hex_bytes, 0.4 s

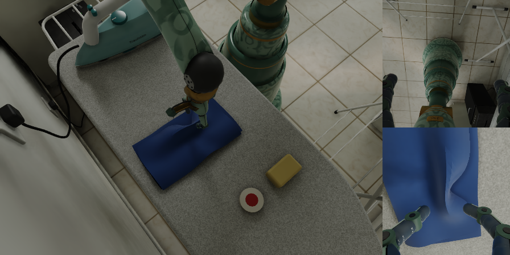R 9 588 244, -9 99 -6, -56 0 83, 29, tips 0 -20 96, 0 20 96. L 468 389 416, 0 100 0, -77 0 -63, 83, tips 0 50 96, 0 -49 97. Camera 1533, 1 94 35, 100 -1 0

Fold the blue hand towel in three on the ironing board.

7D080D952800800800C3D8008088008007FC800800801800800800800000800800800800800800
